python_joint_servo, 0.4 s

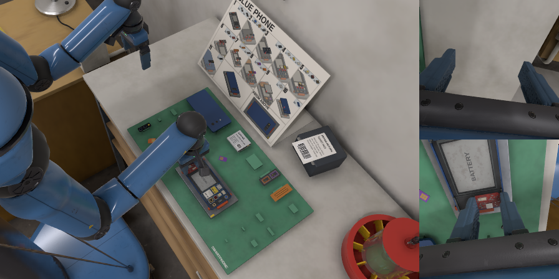R joints -7 2 102 0 -103 -79, 442 -172 46, 0 0 -100, -100 6 0, 33. L joints 0 16 99 0 -114 0, 520 215 132, 1 0 -100, 0 100 0, 94. Torso joints 780. Base. Camera 125 -563 1069, 35 36 -86, 78 -63 6
right.servo_j([-0.122, 0.027, 1.777, -0.001, -1.804, -1.385])
right.gripper.move(0.033)
left.servo_j([-0.001, 0.273, 1.733, -0.003, -1.993, 0.000])
left.gripper.move(0.094)
torso.move(0.780)
base.move(0.000, 0.000, 0.000)

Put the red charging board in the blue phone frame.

right.servo_j([-0.121, 0.026, 1.766, -0.001, -1.792, -1.385])
right.gripper.move(0.048)
